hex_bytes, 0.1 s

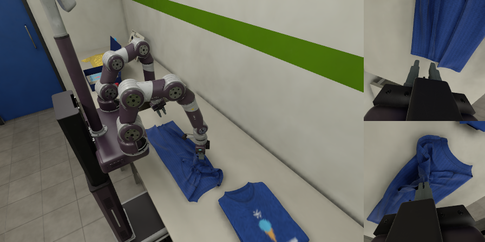R 65 898 798, 4 100 2, -15 2 -99, 2. L -182 892 1203, 19 97 14, -84 24 -49, 28. Base. Camera 1034, -3 63 78, 100 5 0

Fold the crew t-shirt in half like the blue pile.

7F980F7F98017FF854FFF800800800800800800B45800800800
